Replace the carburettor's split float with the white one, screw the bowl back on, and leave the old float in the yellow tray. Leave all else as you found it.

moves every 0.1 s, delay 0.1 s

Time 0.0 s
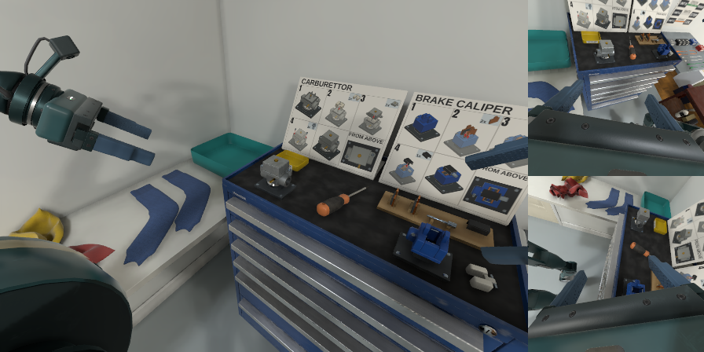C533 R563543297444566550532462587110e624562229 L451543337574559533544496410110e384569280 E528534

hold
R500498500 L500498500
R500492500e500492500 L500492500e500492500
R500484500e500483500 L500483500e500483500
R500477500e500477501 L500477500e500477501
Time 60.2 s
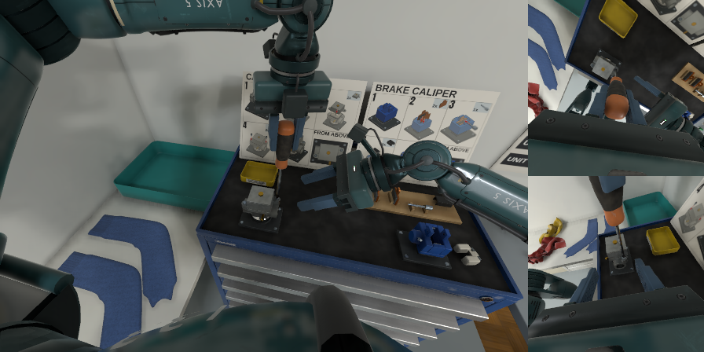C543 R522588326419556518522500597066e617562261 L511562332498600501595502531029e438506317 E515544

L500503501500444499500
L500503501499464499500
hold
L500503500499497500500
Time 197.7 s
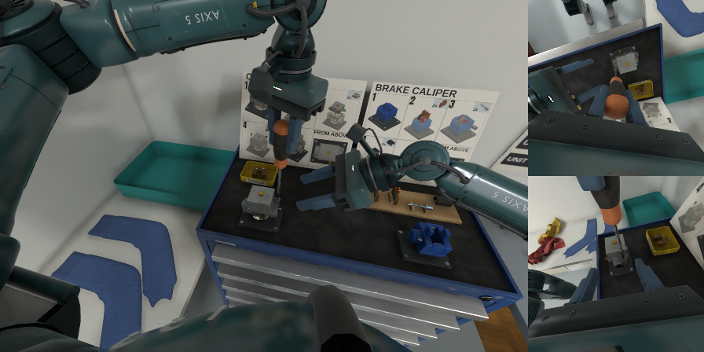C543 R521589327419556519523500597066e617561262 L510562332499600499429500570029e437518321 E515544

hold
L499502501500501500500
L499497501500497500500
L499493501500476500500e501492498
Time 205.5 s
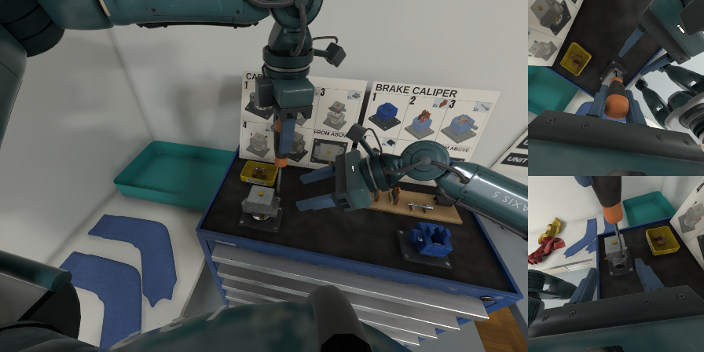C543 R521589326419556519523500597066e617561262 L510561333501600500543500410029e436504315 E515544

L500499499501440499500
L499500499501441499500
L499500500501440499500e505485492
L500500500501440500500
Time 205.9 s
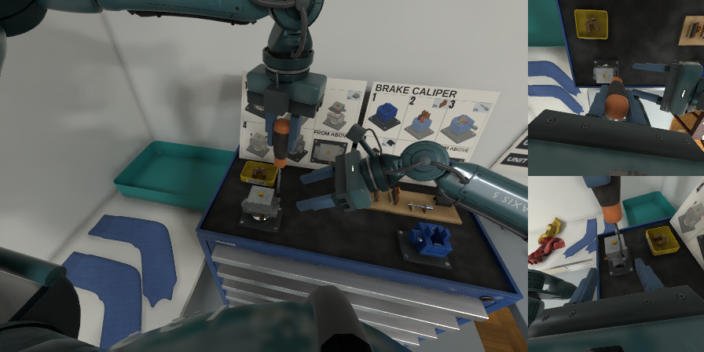C543 R521589326419556519523500597066e617561262 L510561332501600502597500477029e437498312 E515544

L501499500500440500500
L500500500500440499500
L500501500501440499500e508484489
L499502500501444500500
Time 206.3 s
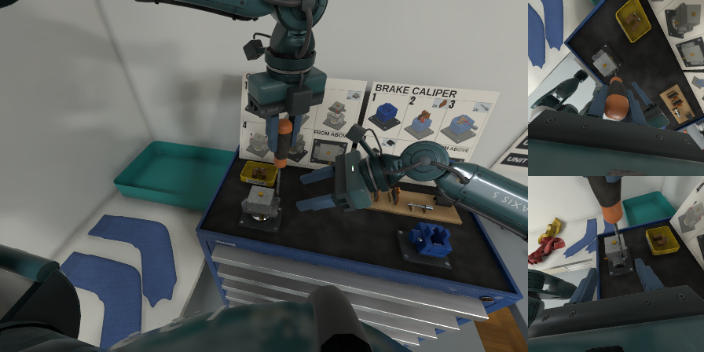C543 R521589326419556519523500597066e617561262 L510562332499600501579500561029e440492309 E515544

L500501500501465500500
L500500500500487500500
hold
L500500500500500500500
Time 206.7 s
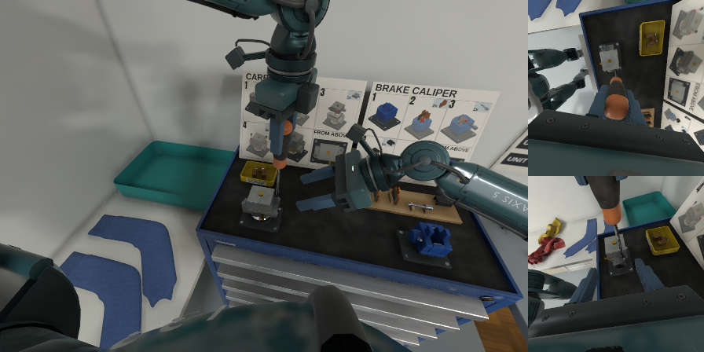C543 R521589326419556519523500597066e617561262 L510562332498600501556500583029e442489307 E515544

hold
L500503500
L500505500500504500500
L499505500500525501500
L499505500499547501500
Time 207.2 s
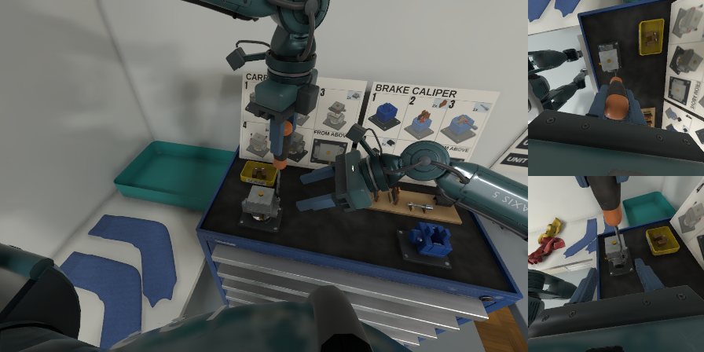C543 R521589327419556519523500597066e617561262 L510562332499600502568499573029e441491308 E515544

L499504500499558501500
L499504500499561501500
L500504500499561501500e494515509
L500504501498560501500e495514508
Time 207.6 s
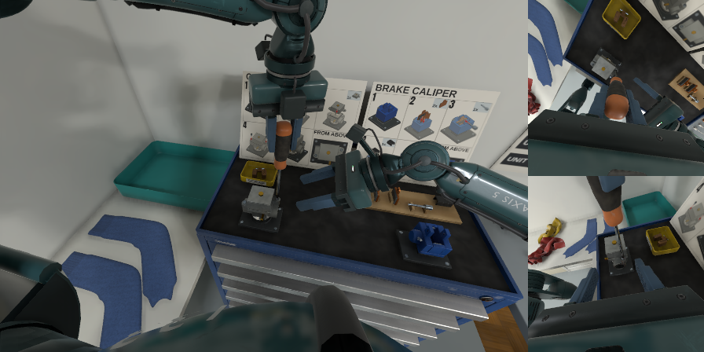C543 R521589327419556519523500597066e617561262 L510562332500600503600500495029e438497312 E515544

L500504501498560501500e495515508
L500504501498561500500e494516508
L500504500499561500500
L500504500499560500500
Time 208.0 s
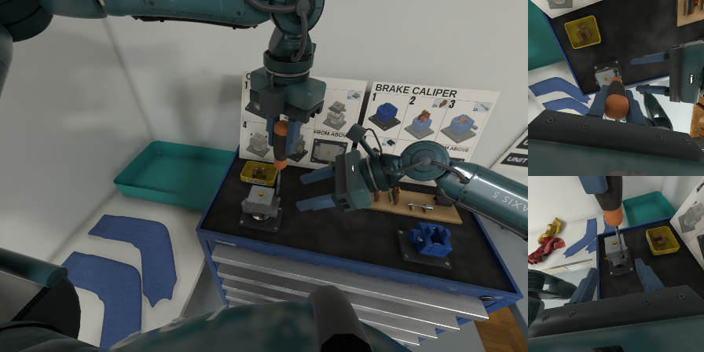C543 R521589327419556519523500597066e617561262 L510562333501600501559500420029e437502315 E515544

L500504500499561501500
L501504501498561501500
L501504501498560500500e499512505
L500504500499560500500e499510504
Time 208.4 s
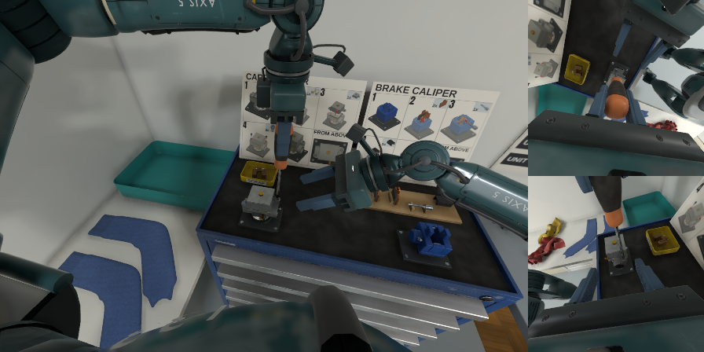C543 R521589327419556519523500597066e617561262 L510562333501600499475500403029e436508318 E515544

L501504500499561500500e500512505
L501504500499561501500e501513505
L501504501498561501500e502512505
L501504501498558500500e501511504
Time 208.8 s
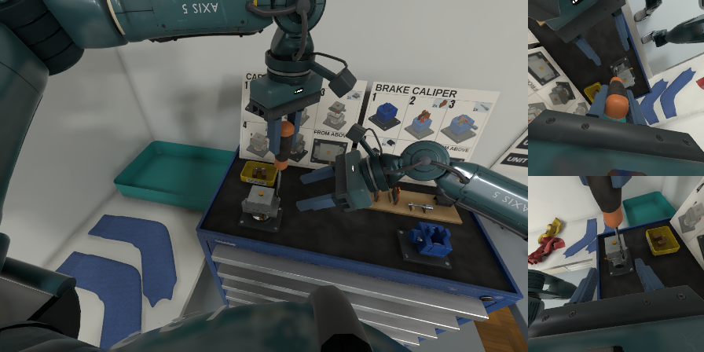C543 R521589327419556519523500597066e617561262 L510563333499600499409499459029e437512319 E515544

L501504500499544500500
L501503500500529500500
L501503500500522500500
L501503500499521499500
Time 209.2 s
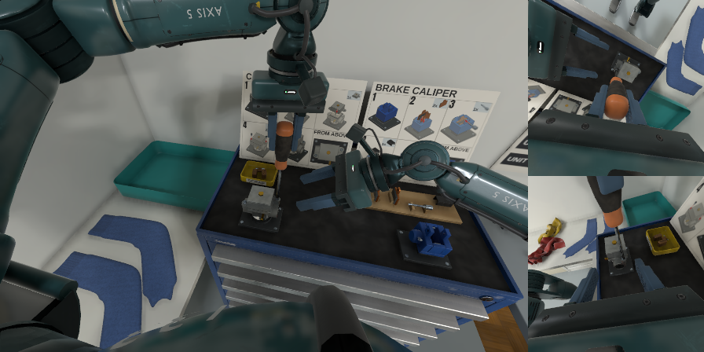C543 R521589327419556519523500597066e617561262 L510563333498600499400498508029e438514320 E515544

L500503500499520499500
L501503500499520499500
L501503500499520500500
L501503500500521500500
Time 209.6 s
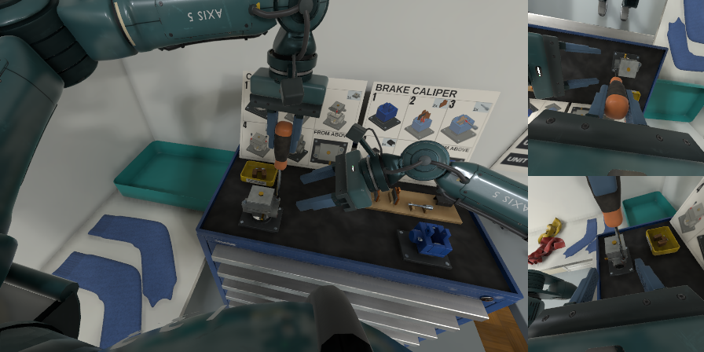C543 R521589327419556519523500597066e617561262 L510563333498600499407498537029e438516321 E515544

L501503500500521499500
L500503500499520499500
L501503501499520499500
L501503500499519500500e499501500
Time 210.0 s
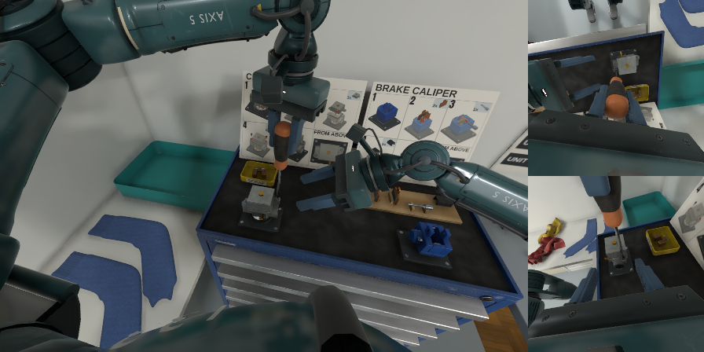C543 R521589327419556519523500597066e617561262 L510563333498600499422499563029e438517321 E515544

L501503500500512499500
hold
hold
hold
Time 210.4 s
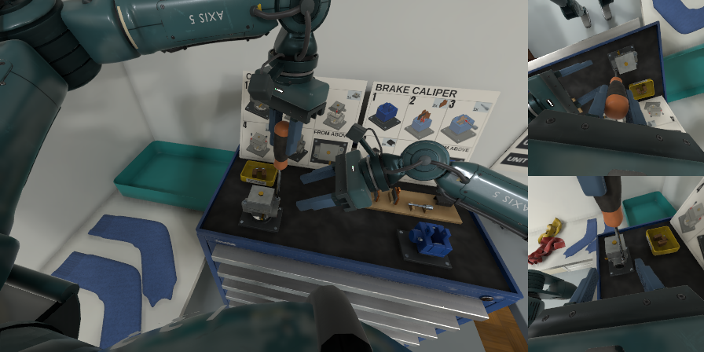C543 R521588327419556519523500597066e617561262 L510563333498600499429499571029e438516321 E515544

L501499500
L501496500500497499500
L501495500500479499500
L500497500500459499500
L499499501501449499500
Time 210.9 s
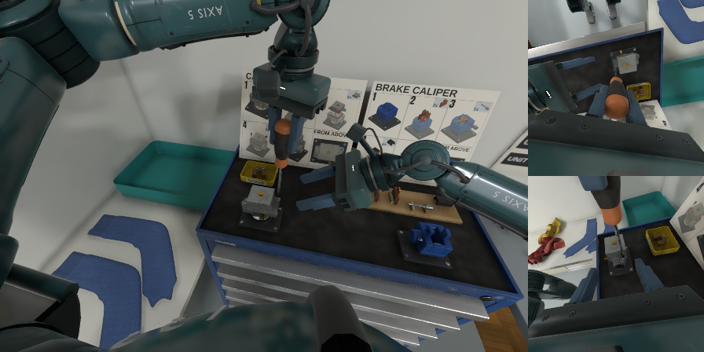C543 R521588327419556519523500597066e617561262 L510561332498600498411499546029e438515320 E515544

L499500501501447499500e498491497
L500500500500447499500
L500500500500447499500
L500501500501448499500
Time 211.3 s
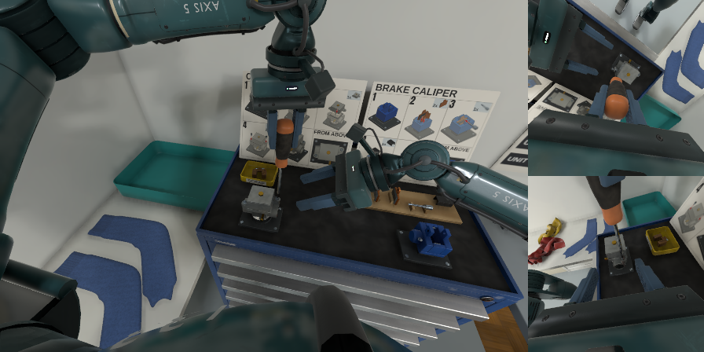C543 R521588327419556519523500597066e617561262 L510561333500600498405499469029e437512319 E515544

L499502500501451499500e498492497
L499502500500469500500
L500501500500489500500
hold
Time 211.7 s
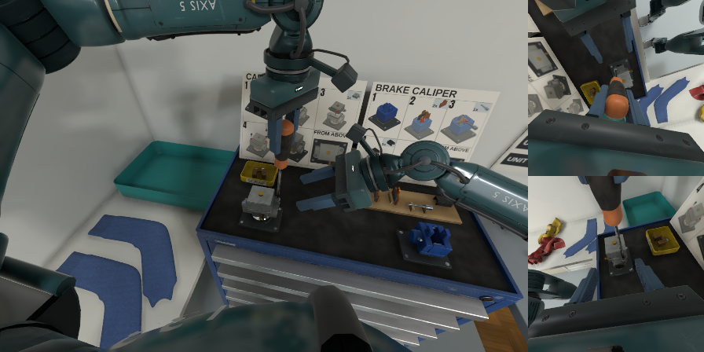C543 R521589327419556519523500597066e617561262 L510562333501600498429499429029e436510319 E515544

hold
L500504500500502500500
L500508500500505500500
L501507500500515499500
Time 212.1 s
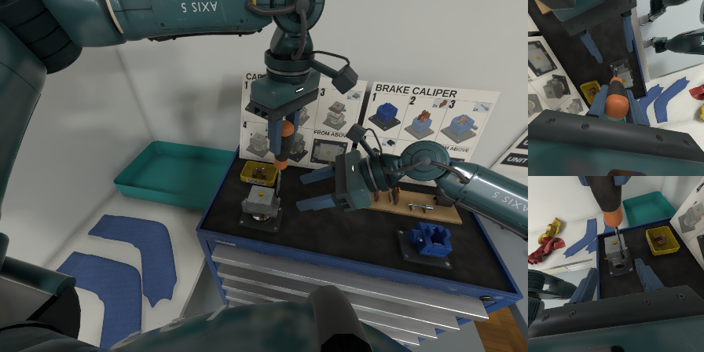C543 R521589327419556519523500597066e617561262 L510563333500600499427499432029e437511319 E515544

L501507500499526500500
L501507501499532500500
L501507501499535500500
L500507500499536499500e499506502
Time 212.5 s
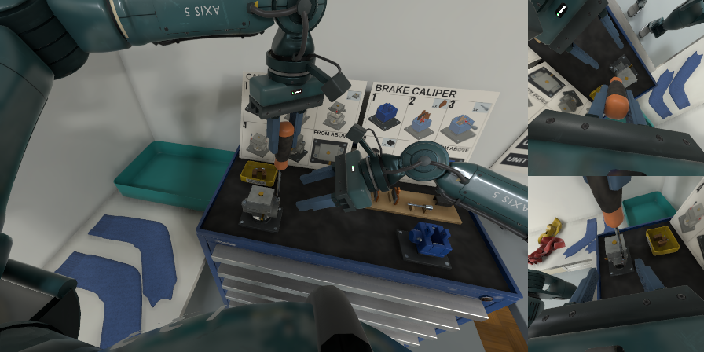C543 R521589327419556519523500597066e617561262 L510563333499600499405499469029e437513320 E515544

L500507500499536499500
L501507500499536500500
L501507501499536500500
L501507501499535500500
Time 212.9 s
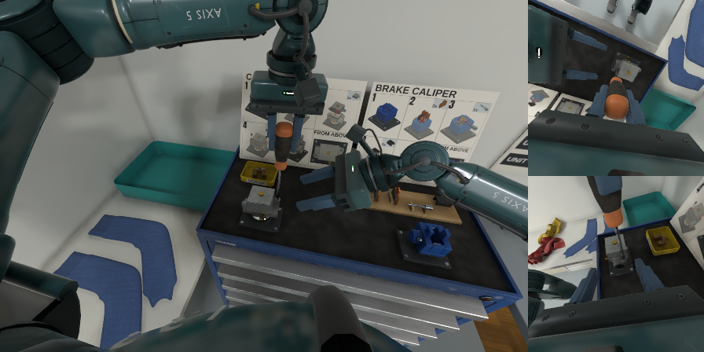C543 R521589327419556519523500597066e617561262 L510563333498600499402498521029e438515320 E515544

L501507501499535500500
L501507500499536500500
L501507500499534499500
L500507500499522499500
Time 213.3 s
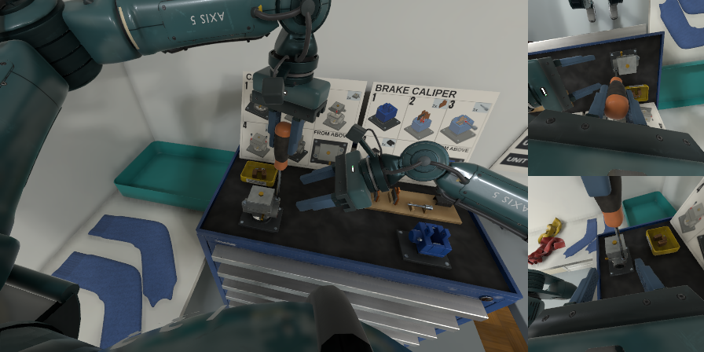C543 R521589327419556519523500597066e617561262 L510563333497600499424498565029e438517321 E515544

hold
hold
hold
L501501501e499497499
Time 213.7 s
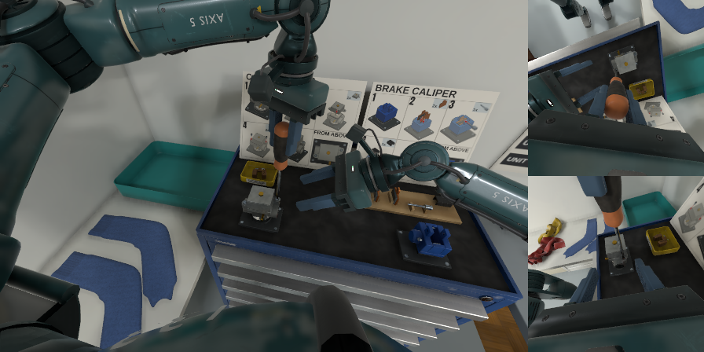C543 R521589327419556519523500597066e617561262 L510563333498600499429499570029e438517321 E515544

L501496501500497499500
L501495500500479499500
L501495500501459498500
L499499500501449499500
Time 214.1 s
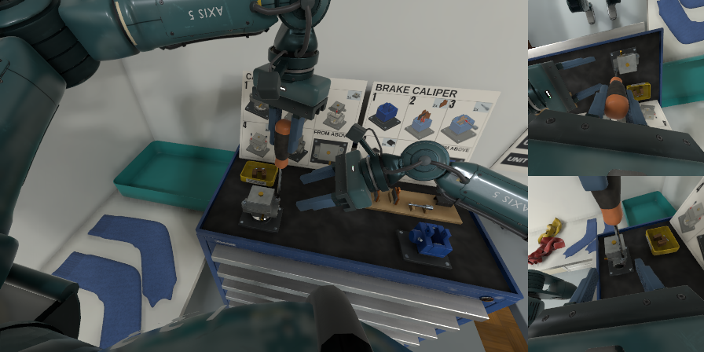C543 R521589327419556519523500597066e617561262 L511561333499600499411500546029e438515320 E515544

L499500501500447499500e498492497
L500500501500447499500
L500500500501448499500
L499501500501448500500
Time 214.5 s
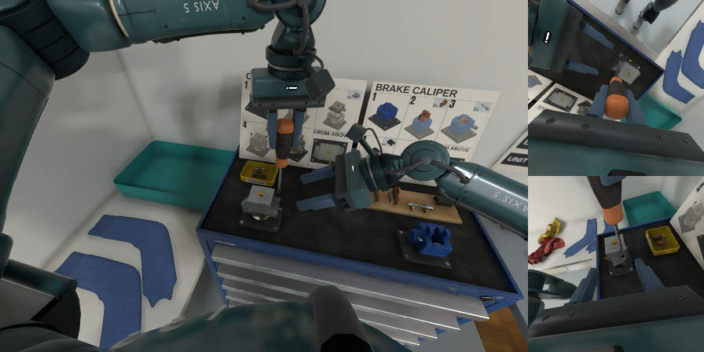C543 R521588326419556519523500597066e617561262 L510561333500600498405500469029e437512319 E515544

L499502500500451500500e498492497
L500502500500469499500
hold
L500500500500498500500
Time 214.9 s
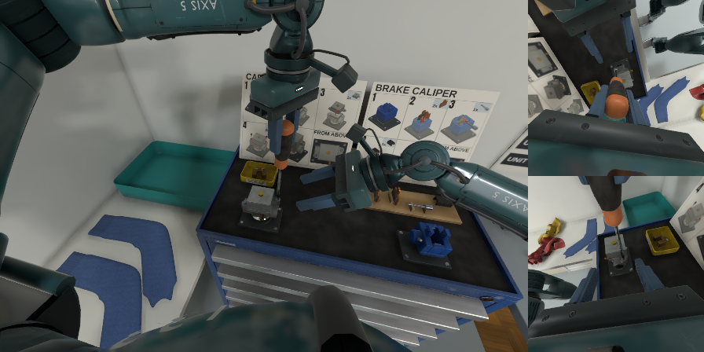C543 R521589327419556519523500597066e617561262 L510562333501600498429499430029e436510318 E515544

hold
hold
L500504499500502500500
L500508499500505500500
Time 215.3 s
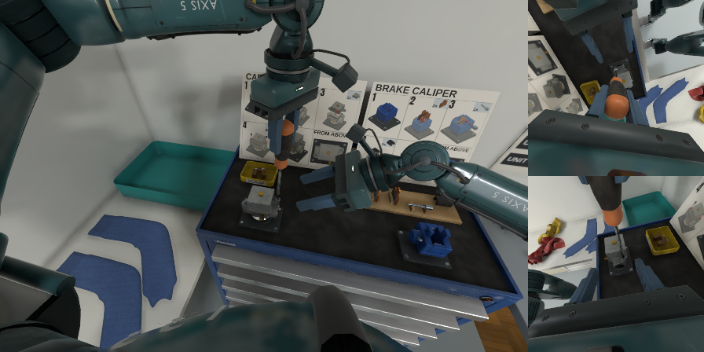C543 R521589327419556519523500597066e617561262 L510563333500600498429499430029e436510318 E515544

L501507500500515500500
L501507501499526500500
L501507501499533500500
L500507500499534500500
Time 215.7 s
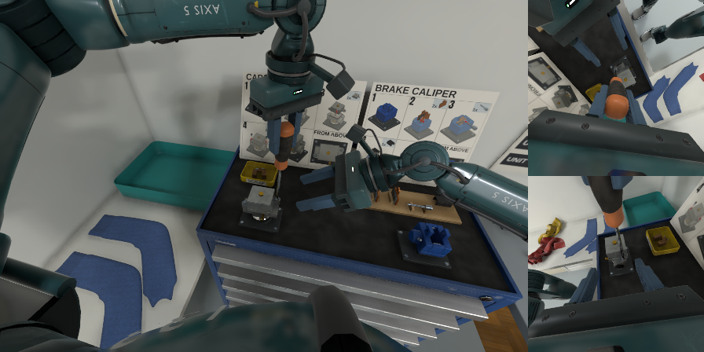C543 R521589327419556519523500597066e617561262 L510563333499600499410499456029e437512320 E515544

L500507500499527499500
L500507500499518499500
L501507500499514500500e499501500
L501507500499513500500e500501500
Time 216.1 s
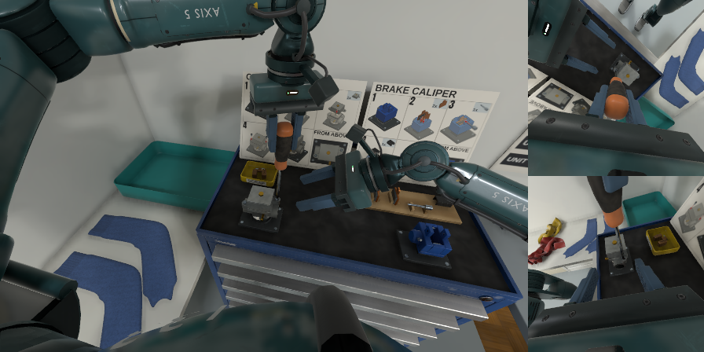C543 R521589327419556519523500597066e617561262 L510563333499600499401499484029e437513320 E515544

L500500501500498500500e499503501
Le498503501
hold
hold
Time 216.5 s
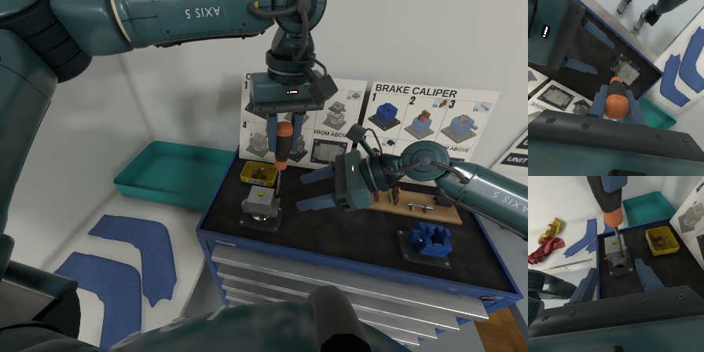C543 R521589326419556519523500597066e617561262 L510563333499600498402499482029e437514320 E515544

hold
R510494502496508500500 L500494500
R520487505491516501500 L500488500
R529480506486523501500 L501481499
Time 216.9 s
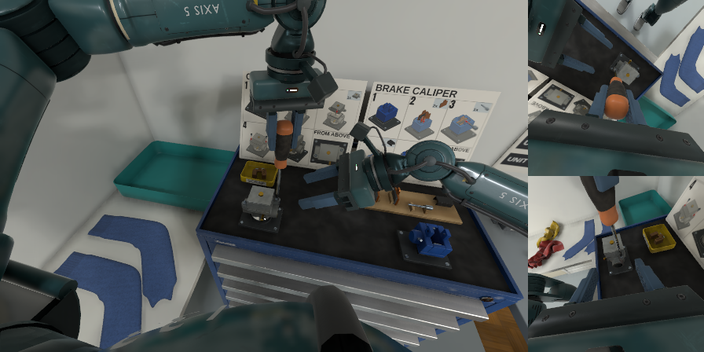C543 R525586327422557525534506594066e620558259 L510560333499600498402499482029e437513319 E515544

R534477507484527501500 L501478499500498499500
R537475507483529501500 L505484500500491495500
R538475507482529501500 L509495499500484491500
R538475508482530501500 L515500497500478485500
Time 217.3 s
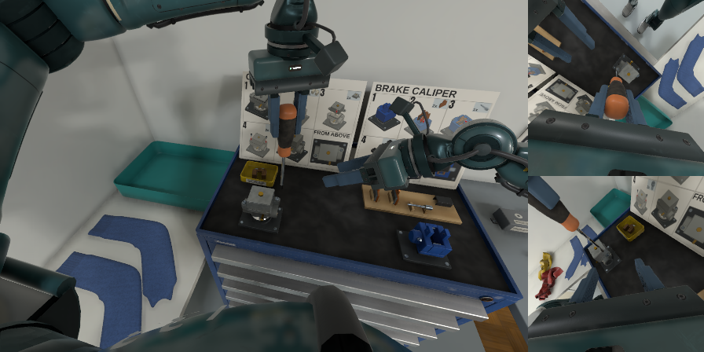C543 R541575331434564540568528568066e626547253 L512554332506600499405505470029e436511319 E515544

R538475507482530501500 L520500496498474480500
R538475506483530501500 L522500496495471477500e479508498
R539476506483530501500 L523502496493469476500
R538477506482530501500 L523504496490469475500
